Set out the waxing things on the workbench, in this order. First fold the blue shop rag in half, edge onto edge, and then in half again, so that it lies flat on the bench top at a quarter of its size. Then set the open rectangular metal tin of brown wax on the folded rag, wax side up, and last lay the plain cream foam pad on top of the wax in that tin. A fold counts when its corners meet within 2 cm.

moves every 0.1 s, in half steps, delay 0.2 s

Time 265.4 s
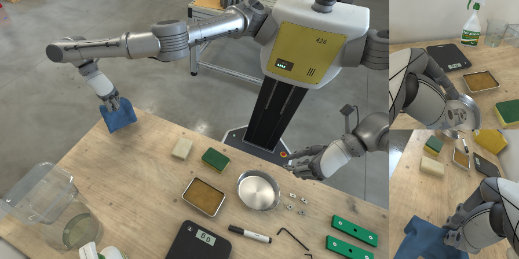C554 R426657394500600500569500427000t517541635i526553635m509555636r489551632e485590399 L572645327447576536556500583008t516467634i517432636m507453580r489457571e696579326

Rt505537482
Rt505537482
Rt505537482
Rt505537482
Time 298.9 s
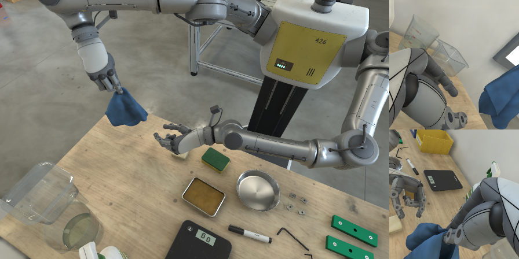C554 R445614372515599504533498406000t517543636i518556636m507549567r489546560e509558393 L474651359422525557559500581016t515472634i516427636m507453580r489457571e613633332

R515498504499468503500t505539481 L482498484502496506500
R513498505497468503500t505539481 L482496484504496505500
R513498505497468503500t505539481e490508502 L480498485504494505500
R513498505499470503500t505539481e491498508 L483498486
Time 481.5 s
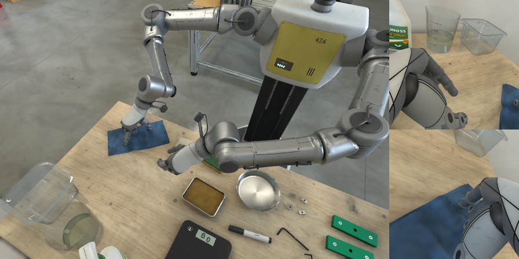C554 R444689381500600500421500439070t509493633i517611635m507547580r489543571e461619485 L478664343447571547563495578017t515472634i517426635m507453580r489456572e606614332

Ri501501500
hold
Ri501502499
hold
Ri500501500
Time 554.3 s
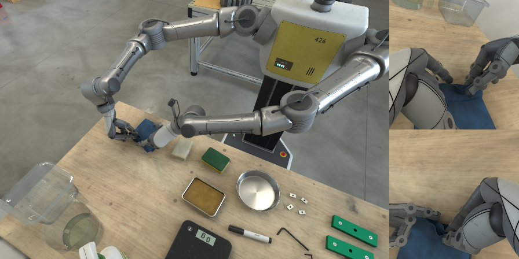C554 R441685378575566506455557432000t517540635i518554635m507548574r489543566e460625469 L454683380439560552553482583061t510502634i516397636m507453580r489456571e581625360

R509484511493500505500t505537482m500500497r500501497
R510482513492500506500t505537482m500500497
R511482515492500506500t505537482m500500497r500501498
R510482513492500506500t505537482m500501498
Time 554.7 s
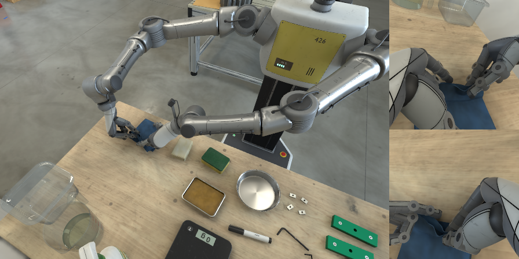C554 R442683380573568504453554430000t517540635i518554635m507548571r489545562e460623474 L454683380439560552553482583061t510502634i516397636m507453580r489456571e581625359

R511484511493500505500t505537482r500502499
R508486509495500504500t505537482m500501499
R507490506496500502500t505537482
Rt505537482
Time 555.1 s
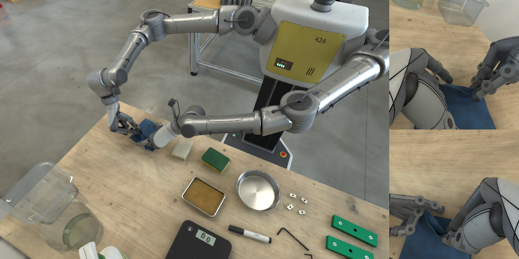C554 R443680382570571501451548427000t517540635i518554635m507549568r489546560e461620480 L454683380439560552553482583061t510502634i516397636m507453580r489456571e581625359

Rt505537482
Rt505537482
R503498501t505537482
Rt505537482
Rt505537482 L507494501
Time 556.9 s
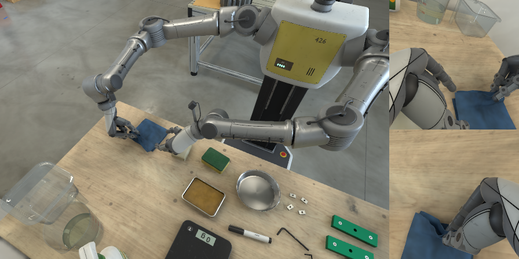C554 R442683377574567505455556431000t517540635i518554635m507549567r489547560e460625469 L474674367440560552553481583033t513483634i516416636m507453580r489456571e598615337

R503506497t505537482 Li500499500m500500501r500500501
R502500499503502501500t505537482 Lt501487498i501511498m500500498r500499498
R503498501t505537482 Lt500499500i499499500m499500500r500500499
R503496501500500500500t505537482 Lt500500501m500500501
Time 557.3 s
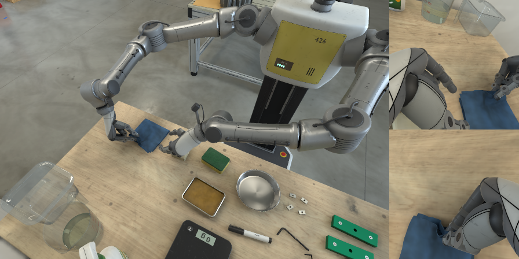C554 R441685376575566507455558432000t517540635i518554635m507549567r489547560e460626466 L476674366440560553553480583029t513482634i517420635m507453580r489457572e600615337

Rt505537482 Lt499504501m500500501r500500501
Rt505537482 Li500498500r500500501
Rt505537482
Rt505537482
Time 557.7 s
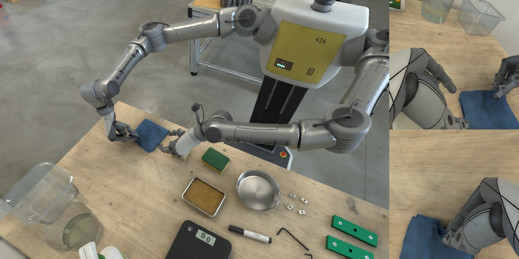C554 R441685376575565507455559433000t517540635i518554635m507549567r489547560e460626466 L475674366440560553553480582028t514480634i516419635m507453580r489456571e600615337

Rt505537482
Rt505537482
Rt505537482
Rt505537482 L503498501
Rt505537482
Rt505537482 L503498501
Rt505537482
Rt505537482
Rt505537482
R503496503t504534484i506469483m500499501r500499501
R506496504t502520492i503485492m500499505r500498504
R507494506t501508498i500498499m500498511r500499506
R507494506t500499499i499507500m500500508r500497508
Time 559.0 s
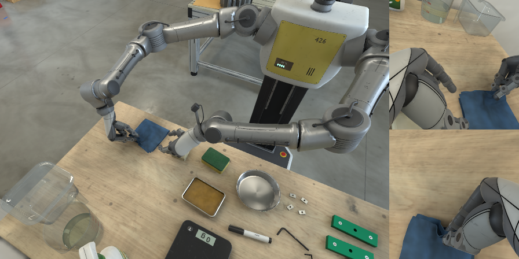C554 R441685376575566507455559433000t517540635i518555635m507548569r489546562e460626467 L475674365440560553553480582028t514480634i516419635m507453580r489456571e599615337

R507496506t499495499i499511500m500500507r500498507
R508498508t498490499i498515499
R509496507t498489500i499513500
R512494508t499493500i499506500
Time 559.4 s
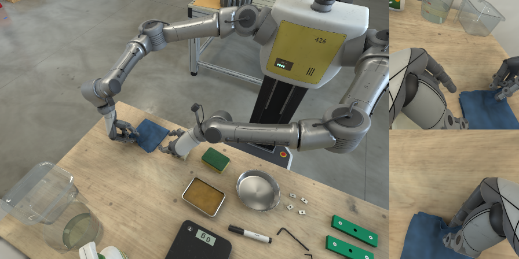C554 R442685378575566507455559433005t516536634i517566635m507547580r489543571e460626468 L475674365440560553553480582028t514480634i516419635m507453580r489456571e599615337

R516494506
R515494504
R514496503
R516496502
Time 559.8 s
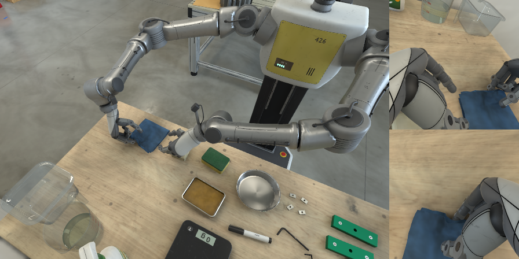C554 R444684378575566507455559433014t515529634i516572635m507547580r489543571e460625470 L475674365440560553553480582028t514480634i516419635m507453580r489456571e599615337

R517496499
R515496500
R514498498
R514498496
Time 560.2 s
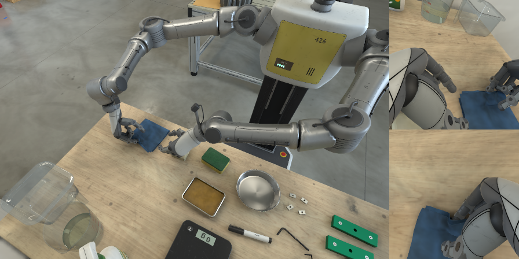C554 R447684378575566507455559433014t515529634i516572635m507547580r489543571e460624472 L475674365440560553553480582028t514480634i516419635m507453580r489456571e599615337

R515498496
R515498496
R514496496
R513496494
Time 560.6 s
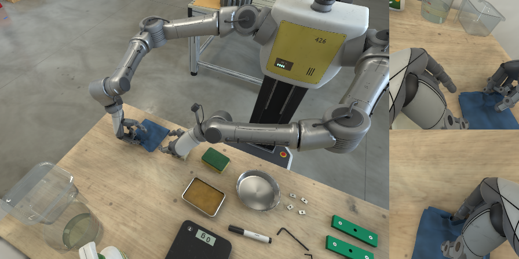C554 R450684377575566507455559433014t515529634i516572635m507547580r489543571e460625472 L475674365440560553553480582028t514480634i516419635m507453580r489456571e599615337

R513496494e498496490
R513498494e498496490
R512498497e499502492
Re501510491
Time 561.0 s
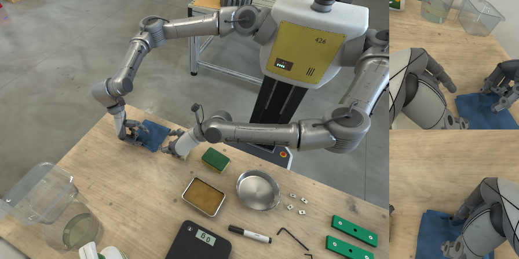C554 R452684376575565507455559433014t515529634i516572635m507547580r489543571e460624472 L475674365440560553553480582028t514480634i516419635m507453580r489456571e599615337

R503496501
hold
R503498501
hold
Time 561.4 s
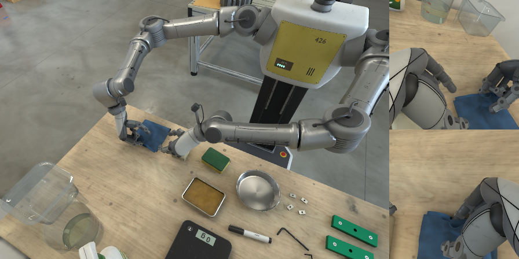C554 R452684376575565507455559433014t515529634i516572635m507547580r489543571e460624472 L475674365440560553553480582028t514480634i516419635m507453580r489456571e599615337

R502496504
R498496505
R496496506
R494498507
R495498509
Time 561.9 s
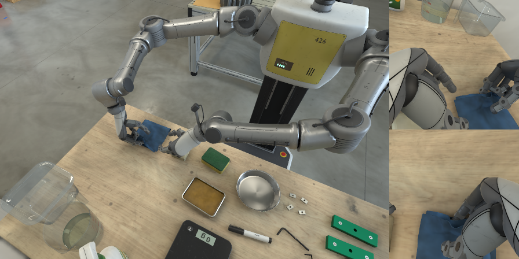C554 R452684377575565507455559433014t515529634i516572635m507547580r489543571e460624472 L475674365440560553553480582028t514480634i516419635m507453580r489456571e599615337

R495496509
R494496507
R494498507
R496498506
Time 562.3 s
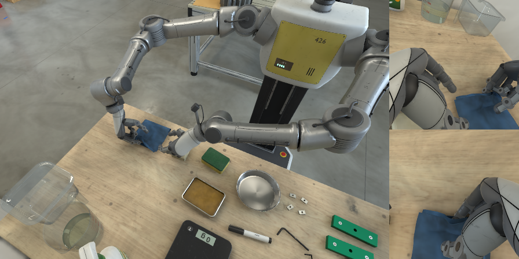C554 R450684378575565507455559433014t515529634i516572635m507547580r489543571e460624473 L475674365440560553553480582028t514480634i516419635m507453580r489456571e599615337

R496498506
R498496505
hold
hold
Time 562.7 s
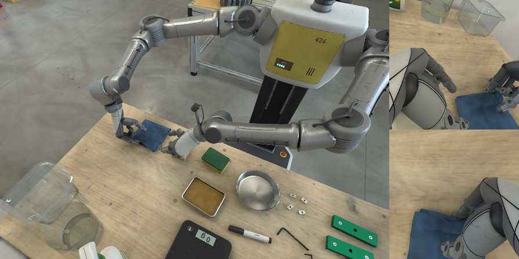C554 R448684379575565507455559433014t515529634i516572635m507547580r489543571e460624473 L475674365440560553553480582028t514480634i516419635m507453580r489456571e599615337

hold
R501498502
R499498503
R498498505
R496496506
R496496506
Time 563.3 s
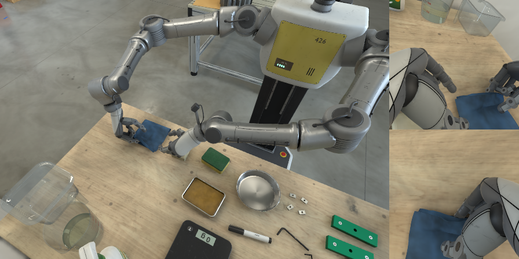C554 R448684379575565507455559433014t515529634i516572635m507547580r489543571e460624473 L475674365440560553553480582028t514480634i516419635m507453580r489456571e599615337

R496498506
R498498505
hold
R501496502
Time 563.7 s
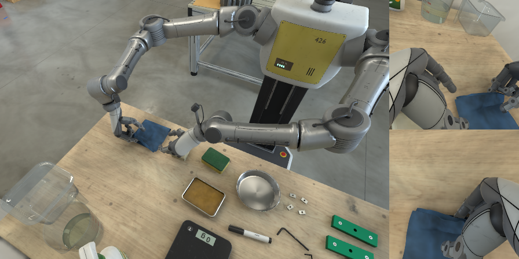C554 R446684380575565507455559433014t515529634i516572635m507547580r489543571e460624473 L475674365440560553553480582028t514480634i516419635m507453580r489456571e599615337

hold
hold
hold
hold
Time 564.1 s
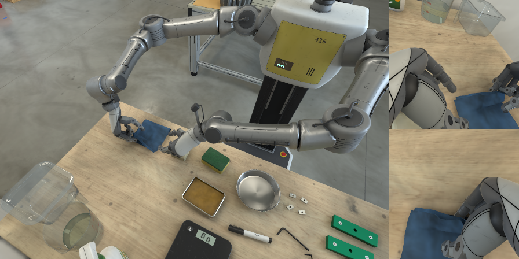C554 R446684380575565507455559433014t515529634i516572635m507547580r489543571e460623473 L475674365440560553553480582028t514480634i516419635m507453580r489456571e599615337

hold
R502498499t500503500i500498500
R498500496500498500500t501505500i500496500
R498500494
R498502496t500504500i500496500
R501502497t500503500i500496500
R501502497t500503500i500496500
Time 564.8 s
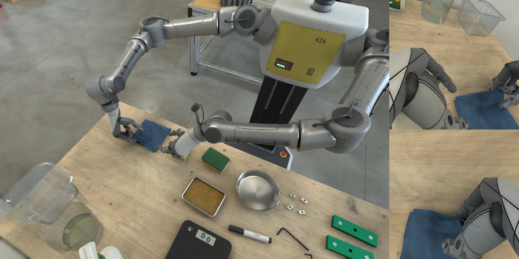C554 R445684379575565508456559432008t516534634i516569635m507547580r489543571e460624471 L475674365440560553553480582028t514480634i516419635m507453580r489456571e599615337

R500502496t500503500i500496500
R500502496t501503500i501496500
R501500497t501503500i501495500
R501498497t501503500i501495500
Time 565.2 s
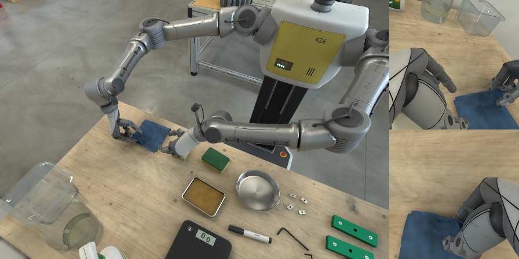C554 R445685379575565508456559432003t516537634i517564635m507547580r489543571e460625470 L475674366440560553553480582028t514480634i516419635m507453580r489456571e599615337

R502498499t500503500i500495500
Rt500503500i500495500
R501500502t500503500i500495499
R498500505t501504500i501494498
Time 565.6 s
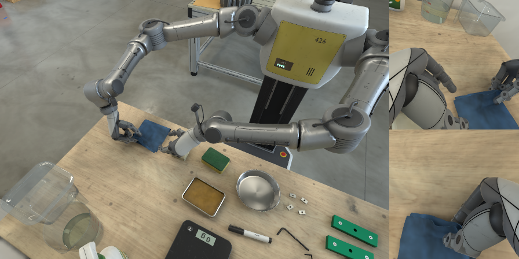C554 R444686378575565508456559432000t517541634i518559636m507547580r489543571e460626469 L475674365440560553553480582028t514480634i516419635m507453580r489456571e599615337

R496498506t501505500i501494498
R496496506t501506500i501495499
R498496505t501514495i502487495m500500499r500500499
R498498505t503527488i505474488m500500496r500500497
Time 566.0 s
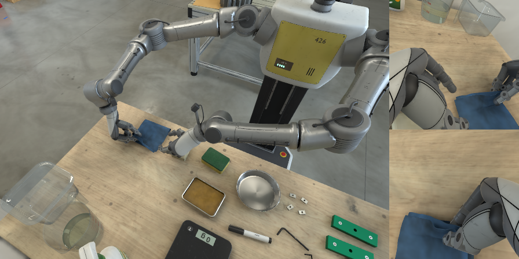C554 R443686379575565508456559432000t517541635i518557636m507547580r489543571e460626469 L475674365440560553553480582028t514480634i516419635m507453580r489456571e599615337

Rt505537481i508464480
Rt505537482m500500497r500500497
Rt505537482m500500497r500500497
Rt505537482i507465481m500500497r500500497
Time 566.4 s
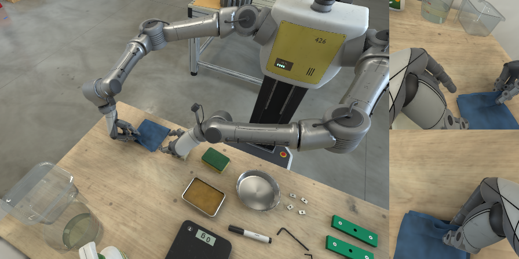C554 R442686379575565508456559432000t517541635i518556636m507547576r489543568e460626469 L475674365440560553553480582028t514480634i516419635m507453580r489456571e599615337

Rt505537482i507466481m500500497
R503496503t503525489i505478489m500499500r500501500
R503494503500502500500t499502496i500502498m500500504r500500504
R503492501t497485499i498520501m500500507r500500506
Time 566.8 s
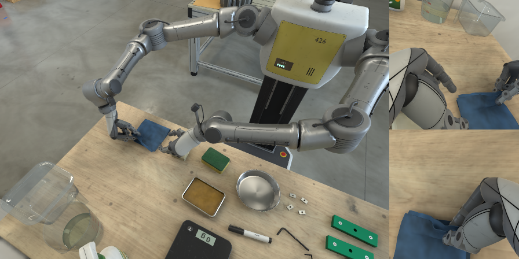C554 R442686379575565508456559432000t517541635i518555636m507547573r489543565e460626469 L475674365440560553553480582028t514480634i516419635m507453580r489456571e599615337

R500492500t497482500i498521500
R497492499i498518500
R497494499t499494500i500506499
R495494498t500499500i500503500
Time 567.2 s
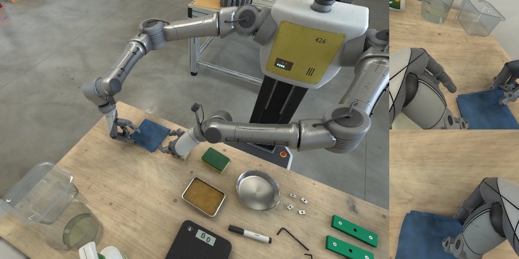C554 R442685379575565507455559433017t515527634i516574636m507547580r489543571e460625469 L475674365440560553553480582028t514480634i516419635m507453580r489456571e599615337

R494496496
R492496492
R492496492i500499500
R490494491
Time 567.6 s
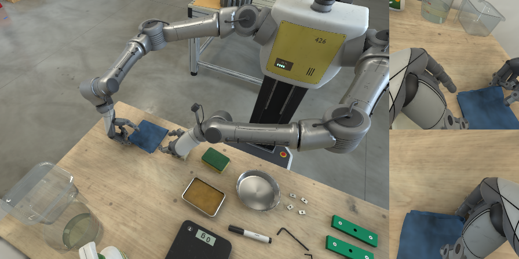C554 R440685378575565507455559433022t514524634i516577635m507547580r489543571e460626467 L475674365440560553553480582028t514480634i516419635m507453580r489456571e599615337

R490492491
R489492489
R490490487
R488484483
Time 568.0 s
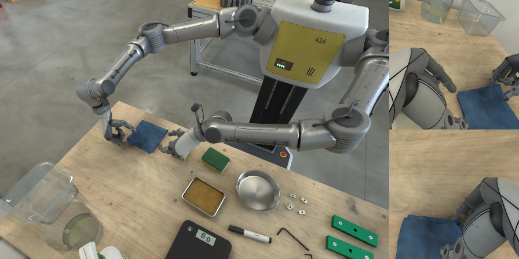C554 R438684376576565507455559433022t514524634i516577635m507547580r489543571e460626464 L475674365440560553553480582028t514480634i516419635m507453580r489456571e599615337

R488478483
R491470484
R496464486
R500460489
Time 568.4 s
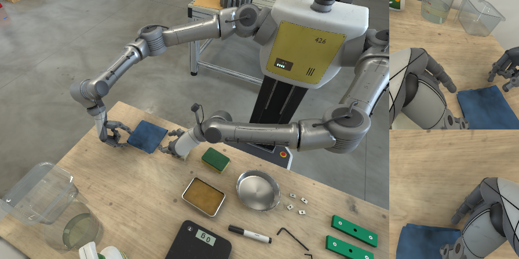C554 R434681372576565507455559433022t514524634i516577635m507547580r489543571e461625457 L475674365440560553553480583028t514480634i516419635m507453580r489456571e599615337

R503460492
R505466496
R506474498
R504484500
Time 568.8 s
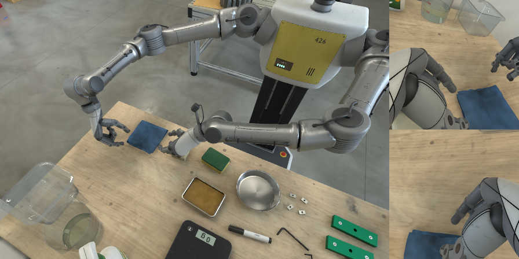C554 R434673370575565507455559433022t514524634i516577635m507547580r489543571e460623456 L475674365440560553553480582028t514480634i516419635m507453580r489456571e599615337

hold
hold
hold
hold
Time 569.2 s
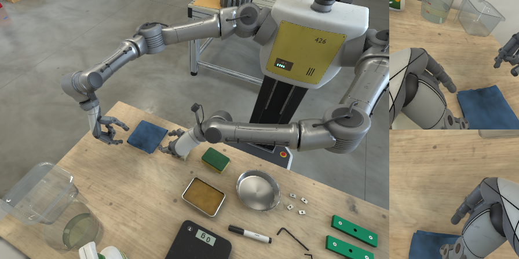C554 R434671370575565507455559433022t514524634i516577635m507547580r489543571e460622456 L475674365440560553553480582028t514480634i516419635m507453580r489456571e599615337

R505498502
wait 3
Ri500502501m500500501
Rt499492501i501510502m499501511r500499505
Rt497480502i502522502m498510534r499502528
Rt496472500i506528500m497539550r498523552
Rt496475498i505523498m500561540r497562551
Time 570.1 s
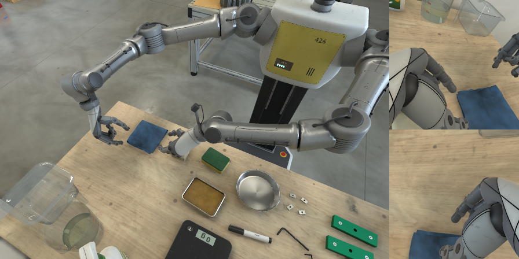C554 R434671370575565507455559433037t513515636i517589638m506548596r489541581e460622456 L475674365440560553553480582028t514480634i516419635m507453580r489456571e599615337

Rt498485497i506513497m502552518r499561529
Rr502539506
Rm501509499r502518499
Rr501509499
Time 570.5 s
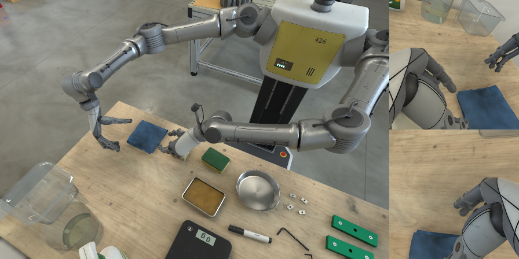C554 R434671370575565507455559433102t509491633i524609636m507609636r488605632e460622456 L475674365440560553553480582028t514480634i516419635m507453580r489456571e599615337

R514492496498498505500m500502500r500505499 L513490499
R529486486497496512500 L525474493496502500500
R545476472494494518500e497488508 L543454488493502499500
R558468462494492522500e497484503 L558440484490502498500
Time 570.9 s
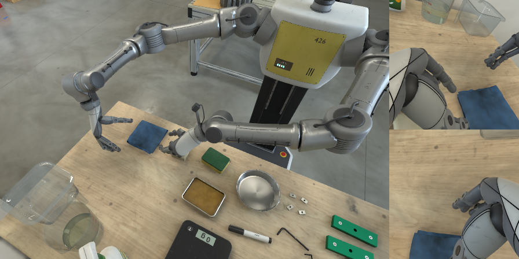C554 R436670368573568507454556431104t509490633i525608636m507613635r489613631e460621458 L477672365440561553553481582028t514480634i516419635m507453580r489456571e601613335

R569464453492490527500e498488501 L569434479488504498500
R576468448492488532500e500492496 L580436472488504498500
R581472446492490532500e500496485 L589444468490504498500
R587478443492492527500e502502473 L594456466492502497500
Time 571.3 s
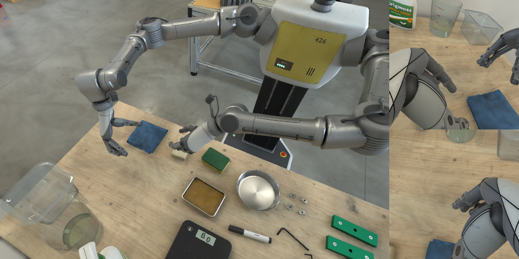C554 R449665359557581509449543425104t509490633i525608636m507613635r489613631e459618459 L491659360441565548554487583028t514480634i516419635m507453580r489456571e613602327

R590486442493494525500e503508462 L600470464494502496500
R590494442495494524500 L601478461494502496500
R594498440494494522500 L605484460495504498500
R595500442494496522500 L604488458495504498500
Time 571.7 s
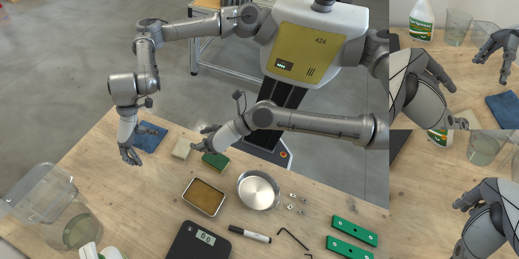C554 R466663347540591507446530421104t509490633i525608636m507613635r489613631e460618453 L511652352443569545555491583028t514480634i516419635m507453580r489456571e632593320

R593502443494496522500 L604488458494502496500
R593502443495496524500 L605488460494502496500
R593504443495496524500 L603486460495502498500e604468499
R595502442494496522500 L603488460495502498500
